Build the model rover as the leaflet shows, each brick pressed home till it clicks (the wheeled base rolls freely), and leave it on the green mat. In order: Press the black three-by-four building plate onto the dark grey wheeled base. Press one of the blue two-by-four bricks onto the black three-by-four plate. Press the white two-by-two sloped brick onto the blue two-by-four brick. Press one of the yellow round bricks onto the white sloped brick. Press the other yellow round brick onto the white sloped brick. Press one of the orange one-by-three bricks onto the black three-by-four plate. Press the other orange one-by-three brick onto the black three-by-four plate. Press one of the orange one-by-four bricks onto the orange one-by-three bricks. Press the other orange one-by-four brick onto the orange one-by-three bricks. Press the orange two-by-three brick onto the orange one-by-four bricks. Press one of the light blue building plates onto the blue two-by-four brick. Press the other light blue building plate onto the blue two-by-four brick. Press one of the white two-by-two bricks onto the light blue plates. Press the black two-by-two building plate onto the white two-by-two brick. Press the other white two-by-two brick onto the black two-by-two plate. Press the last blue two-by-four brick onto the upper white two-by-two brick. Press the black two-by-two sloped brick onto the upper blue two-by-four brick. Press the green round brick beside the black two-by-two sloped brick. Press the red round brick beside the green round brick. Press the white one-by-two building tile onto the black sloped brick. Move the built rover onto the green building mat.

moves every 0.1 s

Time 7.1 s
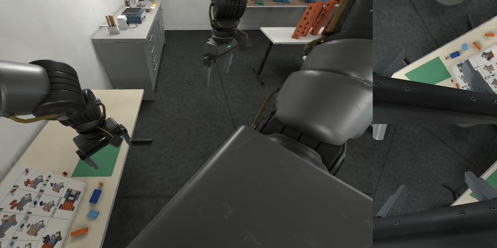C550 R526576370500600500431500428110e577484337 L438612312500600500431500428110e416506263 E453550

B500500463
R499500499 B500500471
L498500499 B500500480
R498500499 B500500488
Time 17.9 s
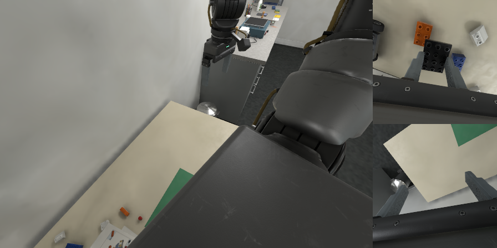C550 R526576370500600500431500428110e577484338 L366694234500600500523500597040e361580194 E453550

L493496437500513500500
L492496438500513500500
L493498441500513500500
L493501448500511500500
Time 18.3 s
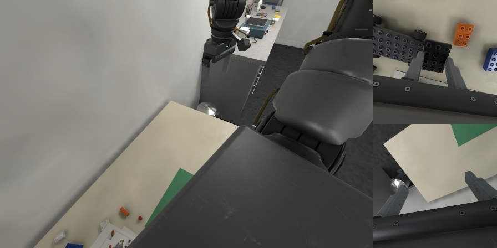C550 R526576370500600500431500428110e577484338 L363693210500600500539500592040e360576173 E453550

L495507457500509500500e507500466
L496511469500506500500
L498512483500504500500
L499510494
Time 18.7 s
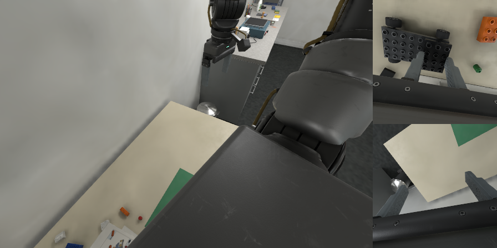C550 R526576370500600500431500428110e577484338 L362697200500600500547500588040e362576164 E453550

hold
hold
L501500500
hold
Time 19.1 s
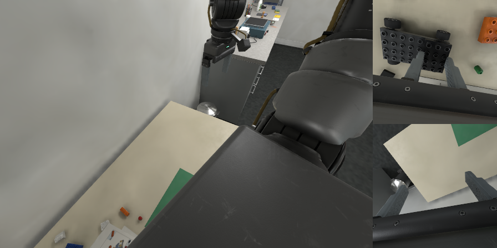C550 R526576370500600500431500428110e577484338 L361698200500600500547500588040e362577164 E453550

hold
L500501500
L500502499
hold
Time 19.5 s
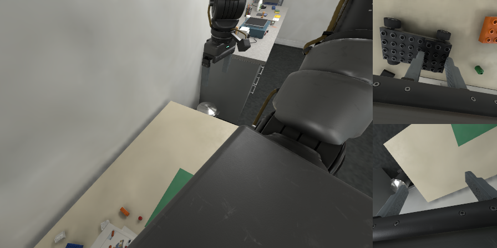C550 R526576370500600500431500428110e577484338 L362699199500600500547500588040e363577164 E453550

hold
L500500500500499500500
hold
hold
L501502500
